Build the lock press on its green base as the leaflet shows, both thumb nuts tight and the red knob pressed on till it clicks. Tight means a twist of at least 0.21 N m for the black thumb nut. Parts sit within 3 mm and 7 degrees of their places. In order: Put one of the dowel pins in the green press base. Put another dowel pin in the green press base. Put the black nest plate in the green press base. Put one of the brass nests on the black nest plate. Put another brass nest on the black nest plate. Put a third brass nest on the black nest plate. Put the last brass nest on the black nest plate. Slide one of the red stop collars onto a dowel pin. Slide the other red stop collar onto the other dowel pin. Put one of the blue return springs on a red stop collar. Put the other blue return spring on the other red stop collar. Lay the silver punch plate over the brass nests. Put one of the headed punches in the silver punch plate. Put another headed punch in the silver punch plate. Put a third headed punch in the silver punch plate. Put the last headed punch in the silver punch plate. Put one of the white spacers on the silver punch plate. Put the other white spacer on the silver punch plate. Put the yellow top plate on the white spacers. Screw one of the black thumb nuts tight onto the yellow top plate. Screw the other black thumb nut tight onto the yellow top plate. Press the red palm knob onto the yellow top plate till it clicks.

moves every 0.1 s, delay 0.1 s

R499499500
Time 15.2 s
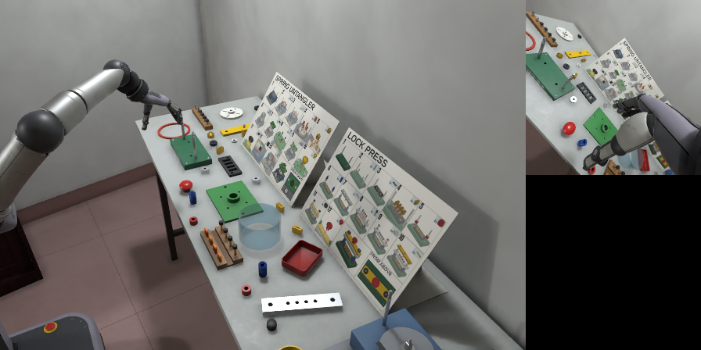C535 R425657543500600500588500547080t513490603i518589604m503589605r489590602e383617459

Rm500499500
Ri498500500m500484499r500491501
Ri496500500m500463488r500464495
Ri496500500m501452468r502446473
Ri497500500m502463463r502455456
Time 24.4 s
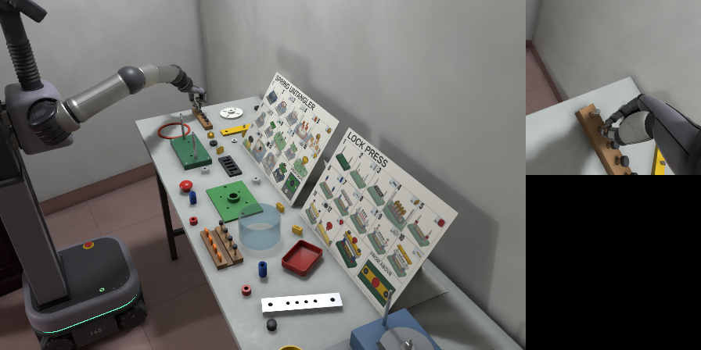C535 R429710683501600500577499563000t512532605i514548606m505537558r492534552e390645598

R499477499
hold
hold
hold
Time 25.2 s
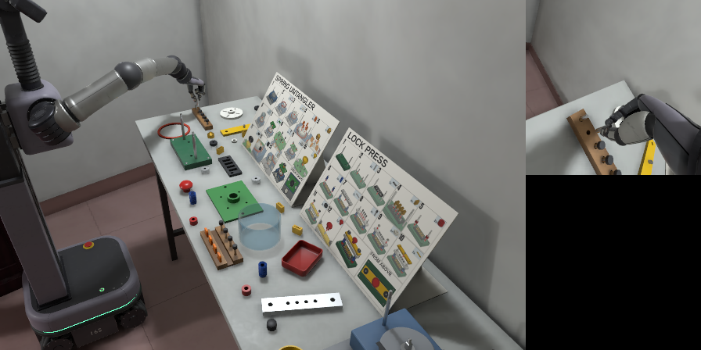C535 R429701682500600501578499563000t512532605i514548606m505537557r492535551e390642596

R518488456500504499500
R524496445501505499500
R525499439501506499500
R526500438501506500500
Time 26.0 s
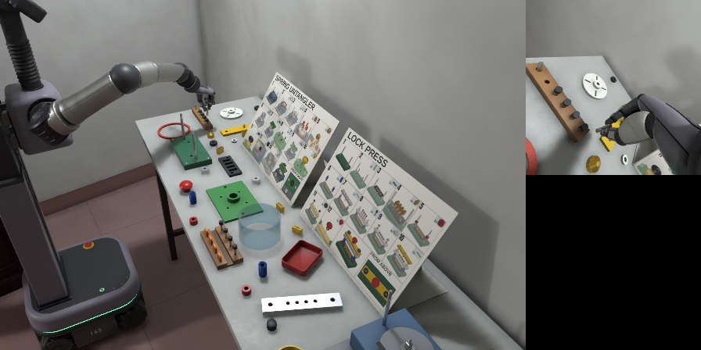C535 R445699648502600502584497554000t512532605i514548606m505537557r492535551e396634568

R507502438500507499500t502505498
R487503443500507500500
R467503450501507500500
R451503460501507499500
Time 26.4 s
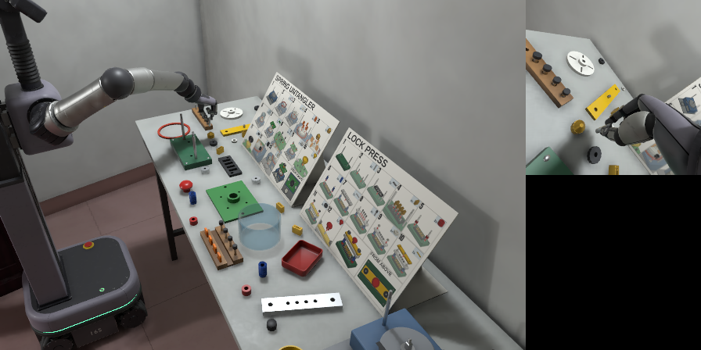C535 R443700627503600503589496546000t514532604i514548606m505537557r492535551e393630552

R444504468500506499500
R453512478500505499500
R467520486
R482519493
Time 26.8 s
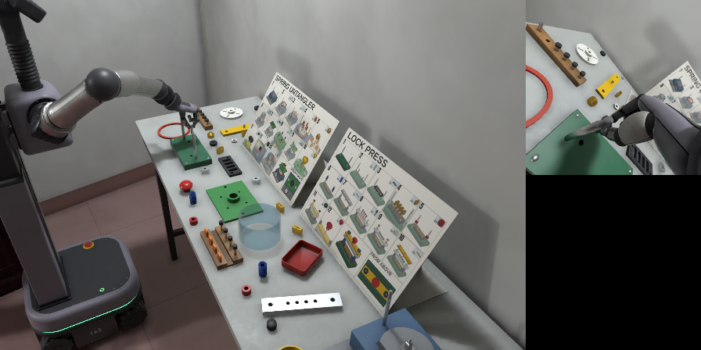C535 R429704620505600503591494541000t514532604i514548606m505537557r492535551e389627543

hold
Rt500504499i501494498
R498501501
hold
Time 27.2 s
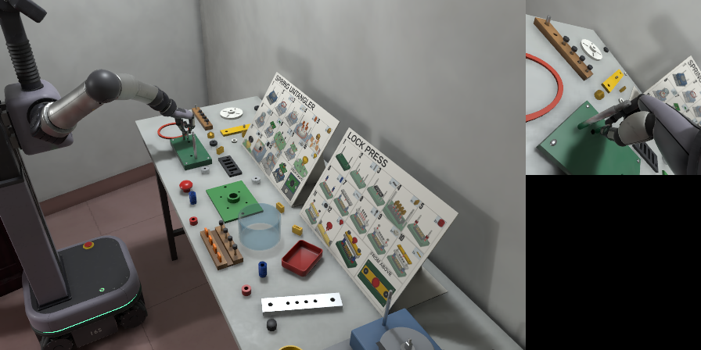C535 R428706619504600503591495541000t513531605i514547606m505537557r492535551e389628543

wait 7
R500500501
hold
hold
hold
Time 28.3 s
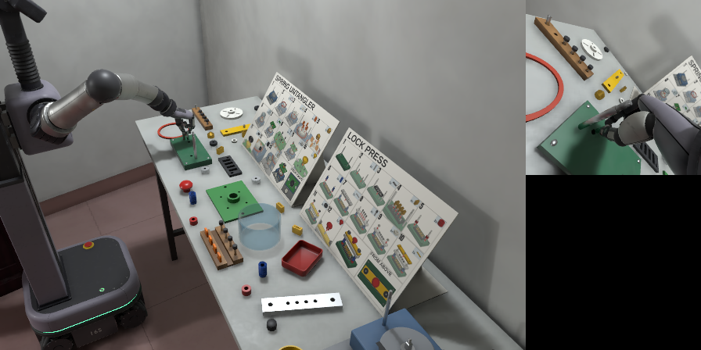C535 R428707619504600503591495541000t513531605i514547606m505537557r492535551e389628543

hold
R499500501
R499503501499501499500
R500505501
R500507501498500499500
R500507501
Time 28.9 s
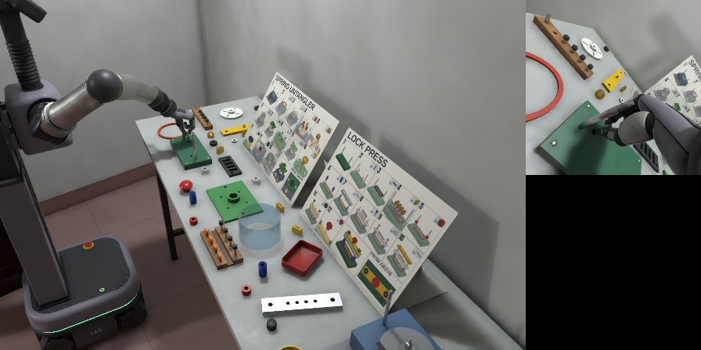C535 R428708619505600502591495541000t513531605i514547606m505537557r492535551e390628544

R499507501499500499500
R499507501
R499507501
R499507501
